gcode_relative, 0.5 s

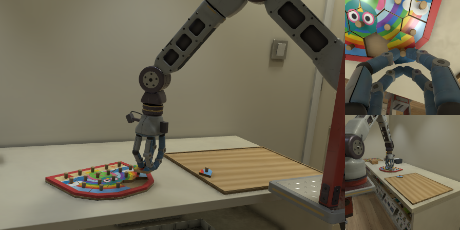R 685 395 63, 0 0 -100, 47 -88 0, 7, tips 18 -10 146, 18 13 146, -18 7 146, -18 -4 146. Camera -451 1001 478, 84 -50 -20, -49 -87 9

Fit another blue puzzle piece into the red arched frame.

G91 G1 X-28.2 Y51.3 Z-7.1 A0.1 B-0.4 C-15.3 S0.0
